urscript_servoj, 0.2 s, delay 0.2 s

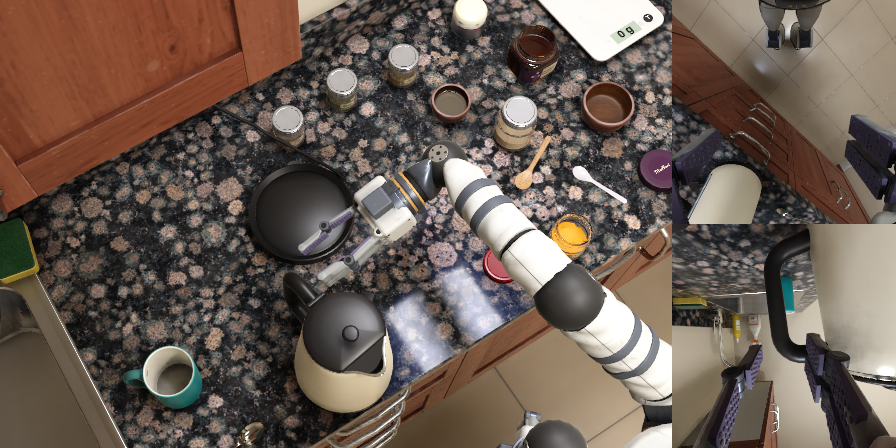R joints 157 5 -45 69 102 -89 -101, 607 -280 176, 65 71 -28, -72 69 7, 46. L joints 170 4 86 74 -34 -105 76, 280 -28 204, 0 0 -100, 0 100 0, 120. Torso joints 380. Camera 473 174 1434, 9 -38 -92, -97 -23 0
servoj([2.7336, 0.0798, -0.7878, 1.2095, 1.7881, -1.5517, -1.7623]) # right
rq_move(158) # right
servoj([2.9589, 0.0767, 1.5015, 1.2961, -0.5941, -1.8263, 1.3197]) # left
rq_move(0) # left
set_torso([0.380])

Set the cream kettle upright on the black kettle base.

servoj([2.6506, 0.2161, -0.6536, 1.1051, 1.8868, -1.6202, -1.8354]) # right
servoj([2.9593, 0.0760, 1.5016, 1.2946, -0.5938, -1.8278, 1.3193]) # left
